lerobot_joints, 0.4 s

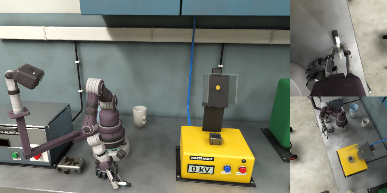R joints 44 45 -6 124 -27 10 93, 203 -98 919, 29 25 -93, 68 -73 1, 25. Camera 804 -436 1534, -73 58 -37, 62 78 0
{"j1.pos": 44.1, "j2.pos": 44.6, "j3.pos": -6.5, "j4.pos": 124.4, "j5.pos": -27.2, "j6.pos": 9.9, "j7.pos": 93.3, "grip.pos": 27}

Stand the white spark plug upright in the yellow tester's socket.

{"j1.pos": 44.2, "j2.pos": 44.6, "j3.pos": -6.5, "j4.pos": 124.4, "j5.pos": -27.2, "j6.pos": 9.9, "j7.pos": 93.3, "grip.pos": 0}
